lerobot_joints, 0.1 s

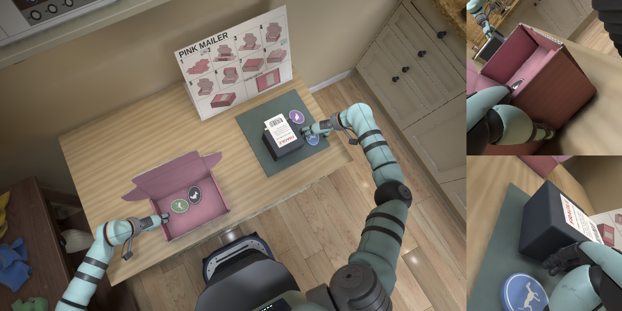R joints 28 62 -25 53 133 -86 -61, 452 -492 908, 0 1 -100, 48 88 1, 74, tips 12 -4 104, 18 83 105, 3 83 105. L joints 43 54 -61 92 -96 58 103, 417 169 887, 0 -3 -100, -2 100 -3, 5, tips 12 -46 103, 17 -63 105, 4 -64 104. Torso joints 351. Base. Camera 262 -54 1940, 24 -12 -96, -45 -89 0
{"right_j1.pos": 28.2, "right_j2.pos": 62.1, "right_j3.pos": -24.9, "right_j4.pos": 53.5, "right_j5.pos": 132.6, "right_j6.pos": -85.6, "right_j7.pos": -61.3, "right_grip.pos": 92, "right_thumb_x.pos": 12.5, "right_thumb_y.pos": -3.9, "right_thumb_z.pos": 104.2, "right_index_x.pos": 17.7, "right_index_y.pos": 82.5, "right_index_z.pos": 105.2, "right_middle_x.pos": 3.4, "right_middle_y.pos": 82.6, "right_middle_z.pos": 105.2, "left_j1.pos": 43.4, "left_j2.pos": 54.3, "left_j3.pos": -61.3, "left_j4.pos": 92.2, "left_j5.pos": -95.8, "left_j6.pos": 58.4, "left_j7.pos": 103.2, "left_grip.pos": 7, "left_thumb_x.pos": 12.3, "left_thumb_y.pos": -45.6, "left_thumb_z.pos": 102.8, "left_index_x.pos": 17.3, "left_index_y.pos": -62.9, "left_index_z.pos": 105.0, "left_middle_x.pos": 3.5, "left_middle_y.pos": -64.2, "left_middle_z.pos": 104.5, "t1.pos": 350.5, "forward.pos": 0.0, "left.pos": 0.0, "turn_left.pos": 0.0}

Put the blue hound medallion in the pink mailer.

{"right_j1.pos": 28.3, "right_j2.pos": 61.4, "right_j3.pos": -24.9, "right_j4.pos": 52.3, "right_j5.pos": 132.3, "right_j6.pos": -85.6, "right_j7.pos": -62.2, "right_grip.pos": 92, "right_thumb_x.pos": 12.3, "right_thumb_y.pos": -3.8, "right_thumb_z.pos": 104.2, "right_index_x.pos": 17.6, "right_index_y.pos": 82.6, "right_index_z.pos": 105.3, "right_middle_x.pos": 3.4, "right_middle_y.pos": 82.4, "right_middle_z.pos": 105.2, "left_j1.pos": 43.1, "left_j2.pos": 54.0, "left_j3.pos": -61.4, "left_j4.pos": 91.7, "left_j5.pos": -95.6, "left_j6.pos": 58.2, "left_j7.pos": 102.6, "left_grip.pos": 0, "left_thumb_x.pos": 14.2, "left_thumb_y.pos": -58.5, "left_thumb_z.pos": 96.8, "left_index_x.pos": 17.7, "left_index_y.pos": -58.6, "left_index_z.pos": 104.3, "left_middle_x.pos": 3.6, "left_middle_y.pos": -63.0, "left_middle_z.pos": 104.3, "t1.pos": 350.3, "forward.pos": 0.0, "left.pos": 0.0, "turn_left.pos": 0.0}
